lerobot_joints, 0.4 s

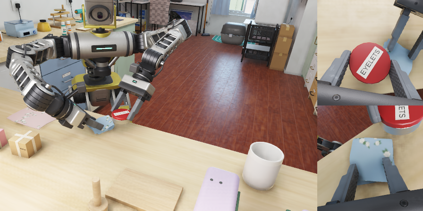R joints 99 25 -111 42 -24 90 -97, 558 -129 20, -24 71 -67, 95 33 0, 40. L joints 115 15 -118 73 134 -36 160, 590 -46 62, 34 -60 -72, -87 -49 0, 62. Torso joints 240. Camera 1265 -230 466, -80 37 -47, 39 92 6
{"right_j1.pos": 98.7, "right_j2.pos": 24.9, "right_j3.pos": -110.7, "right_j4.pos": 41.8, "right_j5.pos": -24.0, "right_j6.pos": 89.7, "right_j7.pos": -97.0, "right_grip.pos": 37, "left_j1.pos": 115.0, "left_j2.pos": 14.9, "left_j3.pos": -118.3, "left_j4.pos": 72.7, "left_j5.pos": 133.9, "left_j6.pos": -36.1, "left_j7.pos": 160.2, "left_grip.pos": 57, "t1.pos": 240.3}

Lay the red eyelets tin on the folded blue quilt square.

{"right_j1.pos": 98.4, "right_j2.pos": 24.7, "right_j3.pos": -111.0, "right_j4.pos": 41.6, "right_j5.pos": -24.4, "right_j6.pos": 89.6, "right_j7.pos": -97.1, "right_grip.pos": 37, "left_j1.pos": 113.8, "left_j2.pos": 14.2, "left_j3.pos": -114.6, "left_j4.pos": 76.4, "left_j5.pos": 136.3, "left_j6.pos": -37.8, "left_j7.pos": 153.1, "left_grip.pos": 45, "t1.pos": 240.7}
